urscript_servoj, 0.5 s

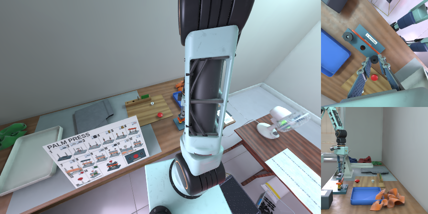R joints -6 22 -27 128 17 34 77, 377 -117 150, -1 0 -100, -93 36 1, 26. Torso joints 406. Base. Camera -6 119 736, 62 -13 -78, -21 -98 0
servoj([-0.1042, 0.3778, -0.4799, 2.2393, 0.3026, 0.5911, 1.3381])
rq_move(207)
set_torso([0.406])
set_base([0.000, 0.000, 0.0000])

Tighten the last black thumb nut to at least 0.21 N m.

servoj([-0.2614, 0.4171, -0.6677, 2.2414, 0.4494, 0.6206, 1.9948])
rq_move(253)
set_base([0.000, 0.000, 0.0001])
